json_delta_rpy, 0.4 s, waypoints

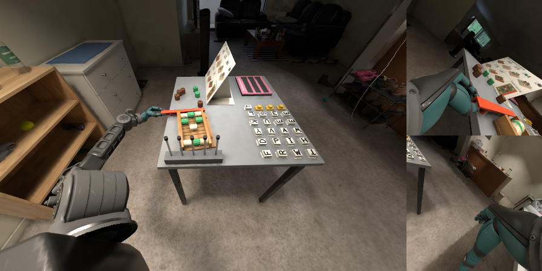R 433 -365 162, 0 0 -100, 100 0 0, 96, tips 15 -12 123, 21 106 124, 4 106 125, -13 107 122. L 278 771 17, 91 -39 -16, -38 -92 8, 6, tips 14 -35 124, 21 -55 125, 6 -56 124, -11 -43 55. Base. Head 63 49. Camera 195 70 556, 30 59 -75, 89 -45 0

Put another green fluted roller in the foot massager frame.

{"left": {"position": {"x": 0.0, "y": 0.1, "z": 0.1}, "grip": 0.25, "thumb": {"thumb_x": 0.8, "thumb_y": 9.9, "thumb_z": 0.0}, "index": {"index_x": 1.6, "index_y": -10.5, "index_z": 0.2}, "middle": {"middle_x": -0.1, "middle_y": -8.3, "middle_z": 1.2}, "ring": {"ring_x": 1.0, "ring_y": 2.0, "ring_z": 6.0}}, "head": {"pan": -0.1, "tilt": 0.0}}
